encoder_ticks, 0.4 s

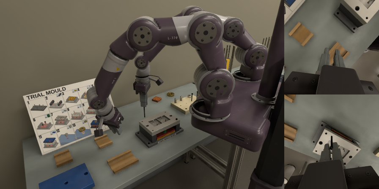R joints -41 45 14 76 0 44 15, 423 129 181, 0 -1 -100, 45 -89 1, 9. L joints 37 16 63 68 32 46 -135, 393 335 148, 12 -39 -91, -96 -30 0, 14. Torso joints 851. Base. Camera -158 729 644, 63 -64 -44, -73 -68 -5
1579,2565,2211,2916,2044,2549,2217,9,2473,2235,2761,2825,2415,2572,507,14,851,0,0,2048

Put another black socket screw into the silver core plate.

1558,2612,2199,2866,2048,2560,2235,8,2472,2235,2761,2825,2416,2573,506,14,852,0,0,2048
